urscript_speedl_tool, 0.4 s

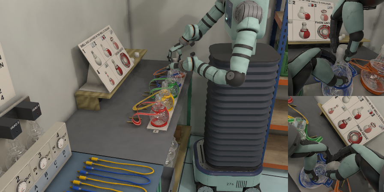R 158 624 1623, 0 100 0, -100 0 4, 28, tips 14 16 105, 20 53 105, 6 60 107. L 158 677 1621, 7 64 77, 98 9 -17, 43, tips 15 -11 104, 20 -62 105, 6 -70 105. Base. Camera 1596, -2 47 88, 100 5 0

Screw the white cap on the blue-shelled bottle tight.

speedl(in_tool([0.001, 0.002, 0.002, -0.01, 0.00, -0.39]), a=5) # right
rq_move(116) # right
set_thumb([-0.001, -0.020, 0.000]) # right
set_index([0.003, 0.039, 0.000]) # right
set_middle([0.000, 0.027, -0.002]) # right
speedl(in_tool([-0.001, 0.000, -0.001, 0.00, 0.00, 0.00]), a=5) # left
rq_move(165) # left
set_thumb([0.000, 0.000, 0.000]) # left
set_index([0.000, 0.000, 0.000]) # left
set_middle([0.000, 0.000, 0.000]) # left
set_base([0.000, 0.000, 0.000])
